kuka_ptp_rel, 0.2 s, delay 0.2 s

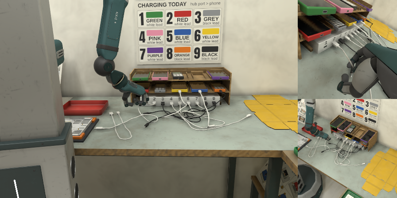R joints 67 58 137 -55 29, 237 -349 852, 32 0 -95, 0 -100 0, 10, tips 17 29 106, 17 65 108, 6 43 75. Torso joints 766. Base. Camera -742 -263 1178, 95 -14 -29, -15 -99 -3

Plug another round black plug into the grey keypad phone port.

PTP_REL {A1 -0.56, A2 0.48, A3 0.66, A4 -0.75, A5 -1.28}
GRIP(9.7)
